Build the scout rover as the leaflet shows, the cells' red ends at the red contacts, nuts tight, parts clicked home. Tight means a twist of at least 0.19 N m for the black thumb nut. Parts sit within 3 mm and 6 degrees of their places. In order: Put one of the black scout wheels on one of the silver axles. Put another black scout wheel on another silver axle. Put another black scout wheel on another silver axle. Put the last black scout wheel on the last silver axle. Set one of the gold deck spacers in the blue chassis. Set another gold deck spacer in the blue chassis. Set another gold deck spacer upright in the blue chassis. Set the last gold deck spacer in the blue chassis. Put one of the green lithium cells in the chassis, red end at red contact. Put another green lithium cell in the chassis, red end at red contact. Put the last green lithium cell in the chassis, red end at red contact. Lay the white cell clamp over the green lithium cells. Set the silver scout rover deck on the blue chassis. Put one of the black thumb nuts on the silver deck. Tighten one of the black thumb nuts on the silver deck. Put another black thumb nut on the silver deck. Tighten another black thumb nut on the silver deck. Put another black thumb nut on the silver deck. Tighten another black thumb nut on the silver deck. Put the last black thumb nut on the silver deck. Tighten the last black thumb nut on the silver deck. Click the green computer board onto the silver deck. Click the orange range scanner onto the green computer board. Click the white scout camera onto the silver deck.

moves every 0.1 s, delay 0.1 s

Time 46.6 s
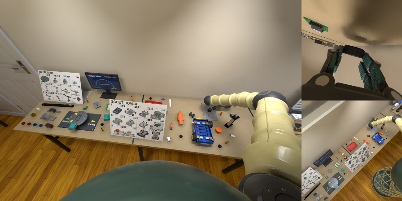C547 R678713435593534517482500598054e635607343

hold
hold
R499498499
hold
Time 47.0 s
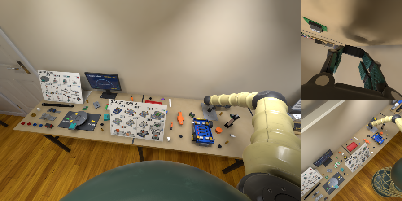C547 R678713436593534517482500598054e634607343

hold
R490493497
R479485495500500501500
R473476490499501504500
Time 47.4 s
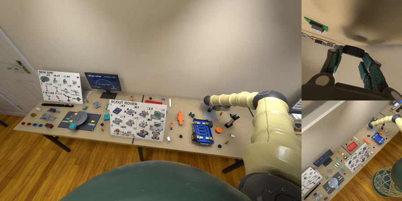C547 R676712435593534517482500598054e635606342

R471470484499502508500
R464474479498503513500e526476480
R458483473497504518500
R456492464496505524500
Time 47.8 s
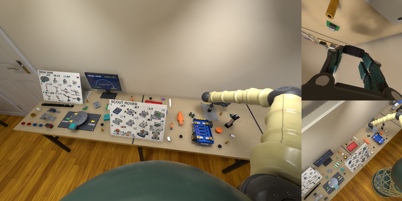C547 R663702429588545515484500599054e644595337

R459497454496506528500
R468499444496506530500
R476501437497506533500
R482502434498507535500
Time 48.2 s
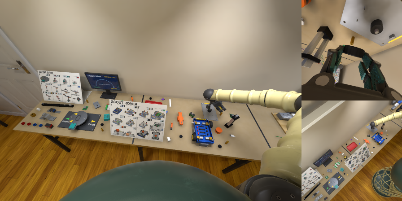C547 R646700410565576506491500600054e659588320

R485501434498507535500
R485501434498506534500
R485501433499506534500
R486505433501506532500
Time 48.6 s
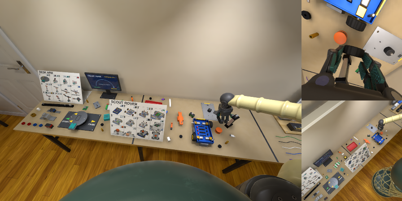C547 R638701381521598500500500600054e674584289

R487511437501505530500
R487523449501504526500e508494458
R487533463501504521500
R486530478501503513500
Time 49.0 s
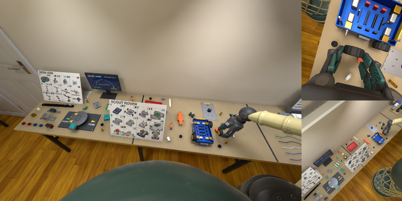C547 R632707356479598501507500600054e680581264

R486518488501502507500
R490507493
hold
R497499499
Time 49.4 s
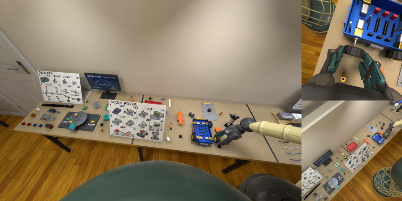C548 R626716348466594503511500599054e679582263

hold
hold
hold
R498500500
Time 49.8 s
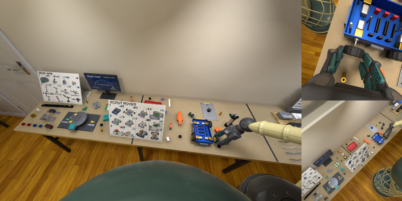C548 R625716348466594503510500599054e678582262

R497501500
hold
hold
hold
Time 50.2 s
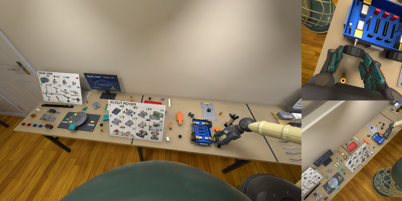C548 R624716348466594503511500599054e678582263

hold
R499500500
R498499499
R498500499500500499500
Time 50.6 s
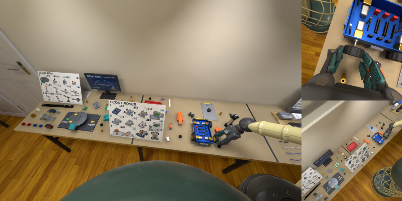C548 R625716348466594503510500599054e678582263

hold
R500500500
hold
hold
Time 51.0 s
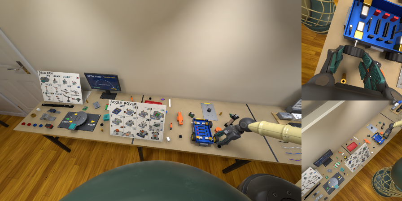C547 R625716348467594503511500599054e679582263

hold
R501501500
R502501500
hold
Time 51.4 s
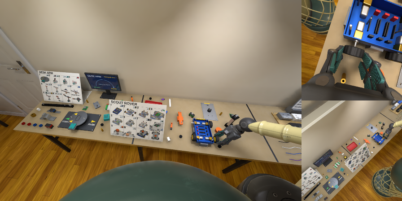C547 R627716349467594503510500599054e681582263

hold
hold
R499500499
R497500499
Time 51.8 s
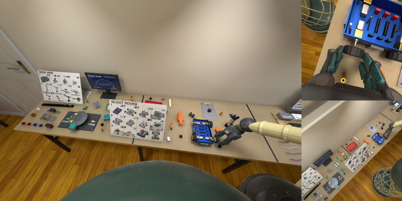C547 R628716349467594503511500599054e681582264

R495499499
R494499500
R493499500
R492499500
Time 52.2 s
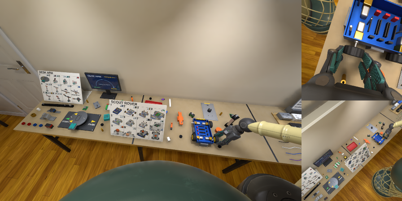C547 R626716348467594503510500599054e680582264

R491499501
R498499500500500500500
hold
R497499500
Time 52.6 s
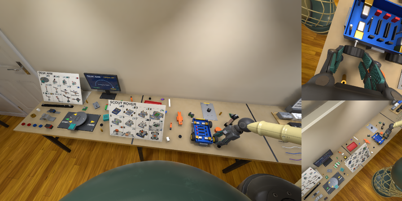C548 R623717348467594503510501599054e677582263

hold
hold
hold
R497499499
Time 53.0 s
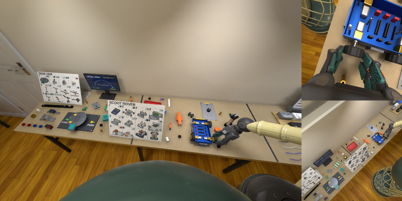C548 R620717347467594503510500599054e675582263

R498499499500501500500
R499498498
R499499498500501500500
R499500498500501500500
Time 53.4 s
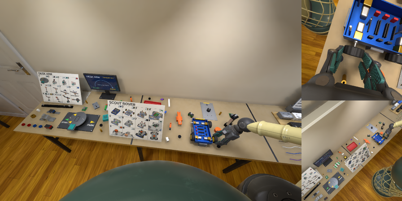C548 R620716347467594504511500599054e675582262

R497500499
R496500500
R494500501
R492500501
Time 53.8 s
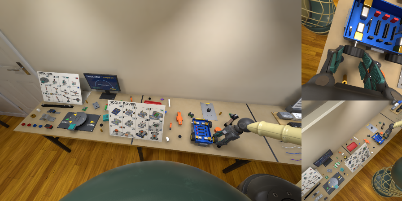C548 R621716347468595504512500599054e677582262

R490500501
R492500501
R492499501
R492499501
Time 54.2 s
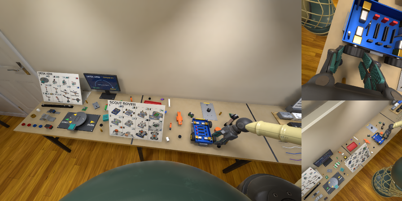C548 R618716347467594504512500599054e676582263

R492499501
hold
R499499500
hold
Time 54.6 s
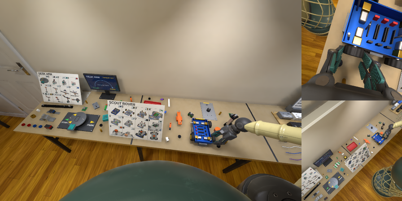C548 R616716348467594504512500599054e675582264

hold
hold
hold
hold
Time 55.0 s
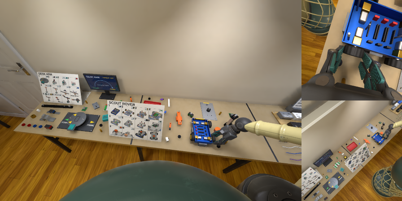C548 R616716347467594504512501599054e674582263

hold
R498499499501500500514
R497499499501500500511
R498499499
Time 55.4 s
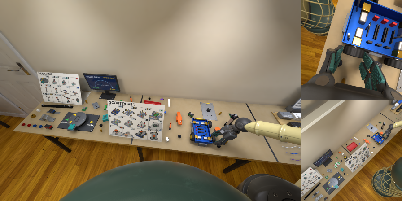C548 R616716347467594504512500599066e675582263

hold
hold
hold
hold
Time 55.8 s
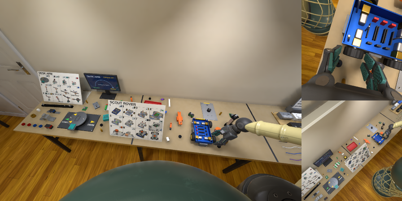C548 R618715348467594504512500599066e677582263

hold
hold
hold
R502502500
